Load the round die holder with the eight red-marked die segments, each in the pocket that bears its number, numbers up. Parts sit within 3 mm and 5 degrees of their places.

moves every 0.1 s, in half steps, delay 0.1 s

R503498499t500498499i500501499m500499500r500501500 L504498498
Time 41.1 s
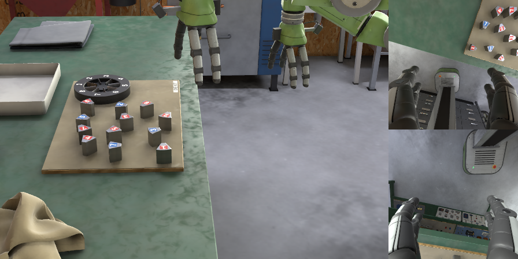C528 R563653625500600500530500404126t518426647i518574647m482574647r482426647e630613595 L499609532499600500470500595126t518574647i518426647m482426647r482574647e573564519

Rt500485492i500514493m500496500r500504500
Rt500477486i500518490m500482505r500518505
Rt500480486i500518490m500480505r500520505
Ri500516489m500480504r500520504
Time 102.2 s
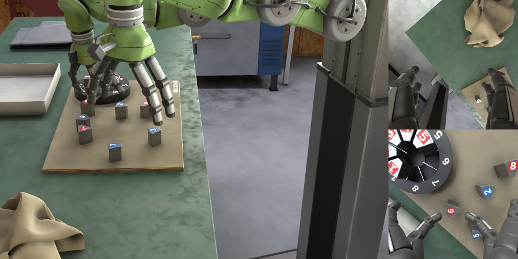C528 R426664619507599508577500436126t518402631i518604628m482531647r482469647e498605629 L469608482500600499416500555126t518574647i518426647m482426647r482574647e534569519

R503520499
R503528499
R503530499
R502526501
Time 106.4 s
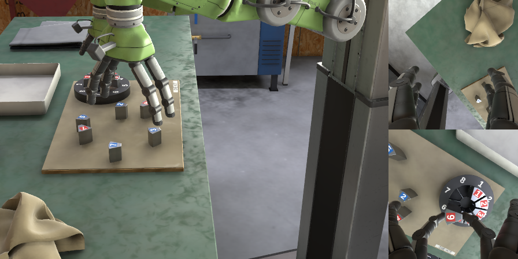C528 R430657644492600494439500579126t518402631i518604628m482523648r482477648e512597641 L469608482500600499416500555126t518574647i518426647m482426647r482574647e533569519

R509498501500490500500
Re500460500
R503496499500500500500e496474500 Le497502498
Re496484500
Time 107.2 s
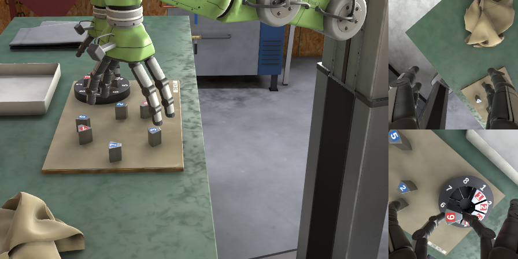C528 R430657644493599493433500575126t518402631i518604628m482523648r482478648e512588641 L469608482500600499416500555126t518574647i518426647m482426647r482574647e533570519

R504522500
R503526499e494504501 Le497502498
R504530500
R502528501
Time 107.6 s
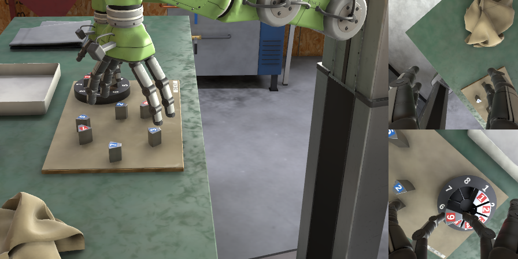C528 R430663644492599492433501574126t518402631i518604628m482523648r482478648e512590641 L469608482500600500416500555126t518574647i518426647m482426647r482574647e533570519

R503524499
R503518499
R504514500
R504508500
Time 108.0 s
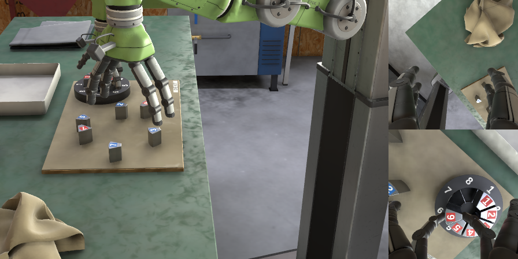C528 R430667644492599492433500574126t518402631i518604628m482523648r482478648e512591641 L469608482500600499416500555126t518574647i518426647m482426647r482574647e533570519

R503502499
hold
hold
hold
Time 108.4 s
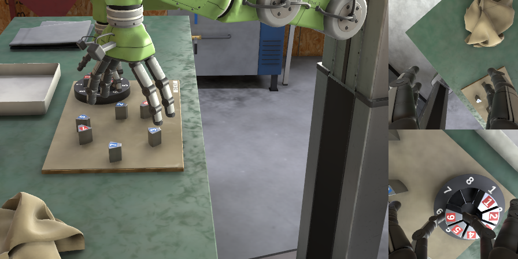C528 R430669645492599492433500574126t518402631i518604628m482523648r482478648e511592641 L469608482500600499416500555126t518574647i518426647m482426647r482574647e533570519

Rm500511500r500490500
Rm500512500r500487500
Rm500513500r500487500
R502500501m500507500r500493500
Rm500499499r500500499
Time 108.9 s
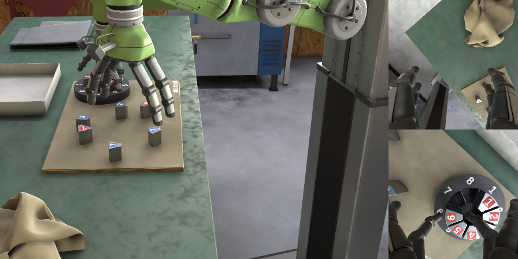C528 R431669644492599492433500574126t518402631i518604628m482533648r482467648e511592641 L469608482500600499416500555126t518574647i518426647m482426647r482574647e533570519

Rm500496499r500503499
hold
hold
Rr500501500
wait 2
R504484498
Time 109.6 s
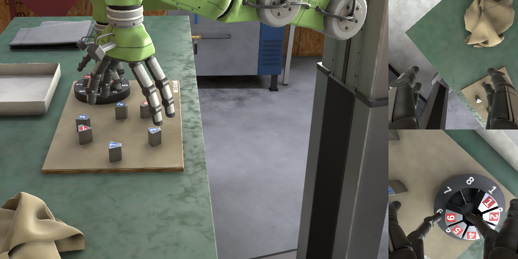C528 R430669645492599492433500574126t518402631i518604628m482532647r482469647e511592641 L469608482500600499416500555126t518574647i518426647m482426647r482574647e533570519

R503470492
R499460476
R497460453500502500500
R494474423
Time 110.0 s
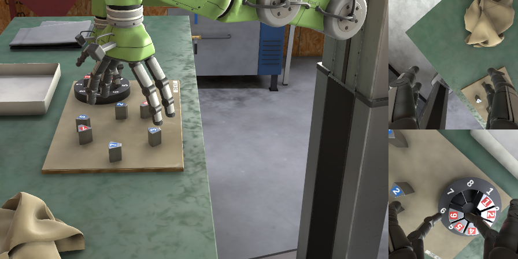C528 R430662640492599493433500574126t518402631i518604628m482532647r482469647e512590640 L469608482500600499416500555126t518574647i518426647m482426647r482574647e533570519

R490488399500504500500
R486498383500506500500
R485498374500508500500
R487498371498508499500
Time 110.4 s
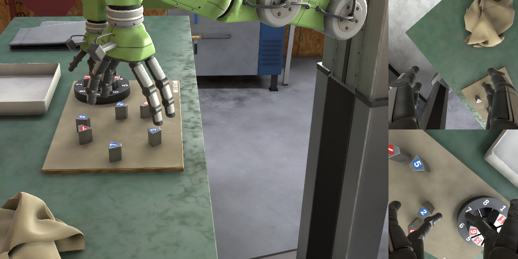C528 R427661617492599494436500577126t518402631i518604628m482532647r482469647e509590632 L469608482500600499416500555126t518574647i518426647m482426647r482574647e533570519

R486496373498508499500
R487498374499508502500
R489498375499508502500
R492504389
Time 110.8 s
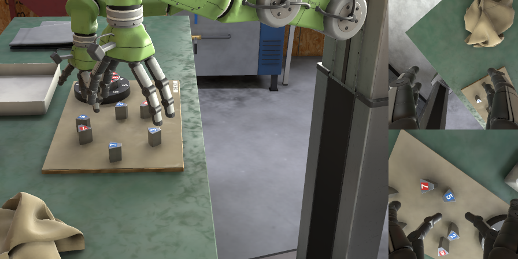C528 R424661591492600495441500581126t518402631i518604628m482532647r482469647e502589621 L469608482500600499416500555126t518574647i518426647m482426647r482574647e533570519

R490508406497504501500e466496453
R493516436
R497516463
R500508486
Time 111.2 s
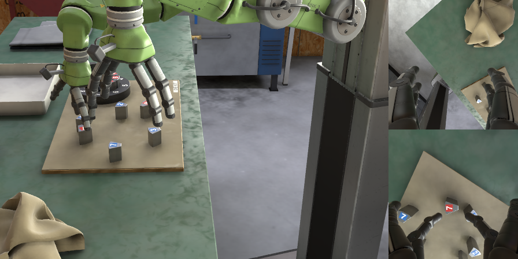C528 R423664576492600494442500582126t518402631i518604628m482531647r482469647e497588613 L469608481500600499416500555126t518574647i518426647m482426647r482574647e533570519

hold
hold
hold
hold
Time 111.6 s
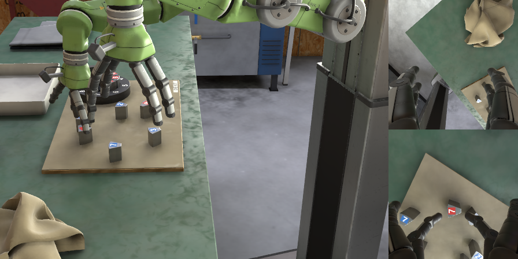C528 R423664575492599494442500582126t518402631i518604628m482531647r482469647e497588613 L469608482500600499416500555126t518574647i518426647m482426647r482574647e533570519

R502500501
hold
R501500503
hold
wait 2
